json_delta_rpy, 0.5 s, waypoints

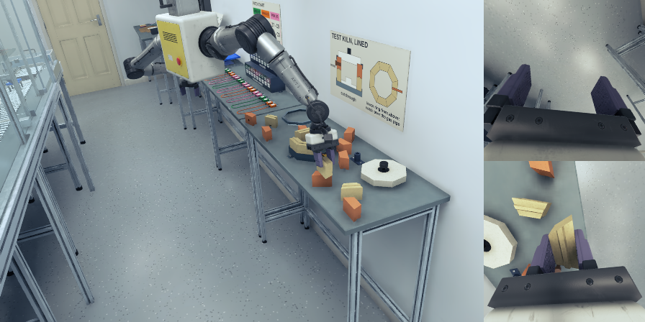R 50 -841 982, -9 -29 -95, -95 30 -1, 31. L 170 523 882, 0 0 -100, 50 -87 0, 94. Base. Camera -732 -1692 1636, 42 77 -48, 84 -53 -12

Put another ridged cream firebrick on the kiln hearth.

{"right": {"position": {"x": 77.2, "y": 186.4, "z": 19.4}, "rotation": {"roll": 1.2, "pitch": -0.3, "yaw": -22.3}, "grip": 0.23}, "left": {"position": {"x": 0.0, "y": -0.1, "z": 0.0}}, "base": {"forward": 0.1, "left": -0.1, "turn_left": 0.0}}
